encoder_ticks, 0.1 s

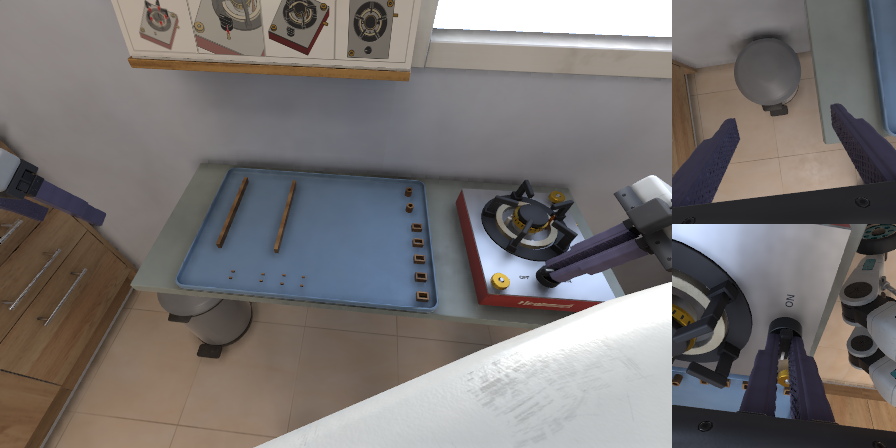R joints 80 121 -97 116 -64 66 -80, 243 -455 90, 19 42 -89, -91 42 0, 11. L joints 96 51 -97 85 -89 70 -172, 590 286 144, 28 -13 -95, -44 -90 0, 93. Torso joints 339. Base. Head -20 52. Camera 140 -26 521, 58 -21 -79, -34 -94 0
2957,3424,942,3366,1318,2804,1138,11,3138,2632,940,3020,1038,2840,97,93,339,0,0,2048,1820,2639

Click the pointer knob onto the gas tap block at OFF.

2955,3420,934,3362,1315,2797,1134,0,3138,2630,940,3019,1037,2841,97,93,339,0,0,2048,1820,2637
